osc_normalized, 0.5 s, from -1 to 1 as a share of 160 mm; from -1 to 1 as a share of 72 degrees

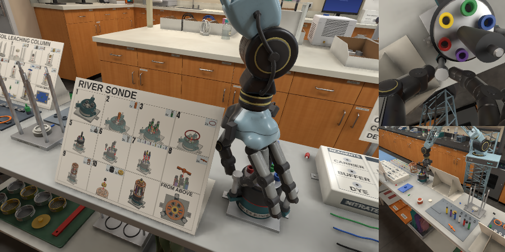R 400 -506 129, 0 0 -100, -71 -71 0, 19, tips 0 -23 175, 30 117 163, 0 20 177, -30 116 164. Base. Camera 3 -413 480, 86 6 -51, 11 -99 6

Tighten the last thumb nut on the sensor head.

[0.003, -0.003, -0.006, 0.001, -0.002, -0.560, 0.94, 0.000, 0.006, -0.002, 0.000, -0.068, 0.045, 0.000, 0.000, 0.000, 0.000, -0.080, 0.050, 0.000, 0.000, 0.000]
